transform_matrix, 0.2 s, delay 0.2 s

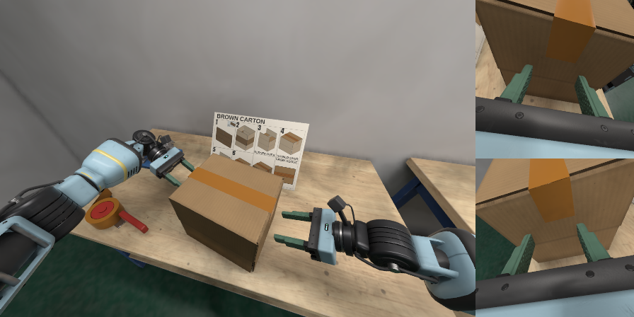R 372 -122 953, 39 80 -45, 89 -46 -5, 64. L 544 174 946, -43 -79 -45, -88 47 1, 65. Base. Head 0 41. Camera 172 0 1372, 75 0 -66, 0 -100 0
right matrix: 0.245 0.888 0.390 0.372 0.383 -0.458 0.802 -0.122 0.890 -0.047 -0.453 0.953; gripper: 0.064
left matrix: -0.199 -0.882 -0.427 0.544 -0.400 0.470 -0.786 0.174 0.895 0.015 -0.447 0.946; gripper: 0.065
base: 0.000 0.000 0.000
head: 0.002 0.723

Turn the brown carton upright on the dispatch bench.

right matrix: 0.223 0.885 0.408 0.373 0.383 -0.464 0.798 -0.122 0.896 -0.022 -0.443 0.935
left matrix: -0.209 -0.886 -0.414 0.546 -0.395 0.463 -0.793 0.174 0.895 -0.002 -0.447 0.931
